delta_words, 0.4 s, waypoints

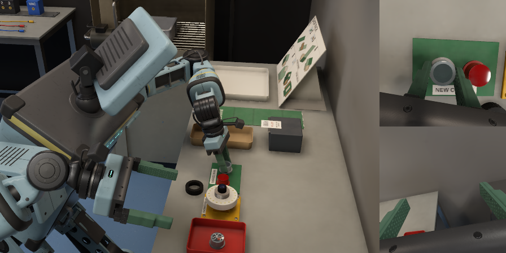R -42 517 606, 97 26 -3, -5 6 -100, 110. L 111 860 1165, 30 95 -11, -32 -1 -95, 35. Camera 896, 0 52 85, 100 1 0

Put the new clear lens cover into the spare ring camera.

R right 0 L left 4 up 78 near 31 cw 7 close 6
